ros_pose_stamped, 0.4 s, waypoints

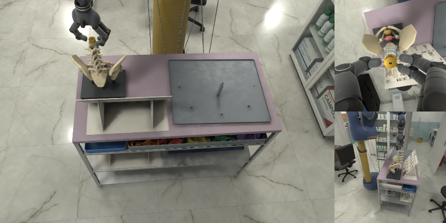R 179 -828 1249, 0 1 -100, 80 60 1, 39, tips 0 -32 159, 15 30 160, -15 30 160. Base. Camera 1013 -1221 2159, -34 38 -86, 67 74 6
pose: {position: {x: 0.1788, y: -0.8282, z: 1.2493}, orientation: {x: -0.444, y: -0.896, z: -0.006, w: 0.006}}
gripper: {position: 0.0394}
thumb: {thumb_x: 0.0000, thumb_y: -0.0321, thumb_z: 0.1587}
index: {index_x: 0.0152, index_y: 0.0298, index_z: 0.1598}
middle: {middle_x: -0.0152, middle_y: 0.0298, middle_z: 0.1600}
base: {forward: 0.0000, left: 0.0000, turn_left: 0.000}

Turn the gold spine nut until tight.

pose: {position: {x: 0.1786, y: -0.8268, z: 1.2507}, orientation: {x: -0.066, y: -0.998, z: -0.003, w: 0.007}}
gripper: {position: 0.0401}
thumb: {thumb_x: 0.0000, thumb_y: -0.0320, thumb_z: 0.1588}
index: {index_x: 0.0152, index_y: 0.0299, index_z: 0.1597}
middle: {middle_x: -0.0152, middle_y: 0.0305, middle_z: 0.1599}
base: {forward: 0.0001, left: -0.0001, turn_left: 0.000}
